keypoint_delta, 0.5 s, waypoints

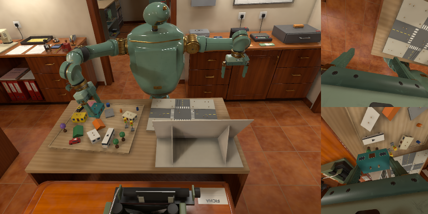R -341 576 763, 31 95 -4, 14 0 99, 77. L 400 570 1029, 0 100 0, -100 0 2, 110. Base. Camera 812, -3 61 79, 100 4 0

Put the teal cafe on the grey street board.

R499500500502499510500499492 L499500500 B500624500
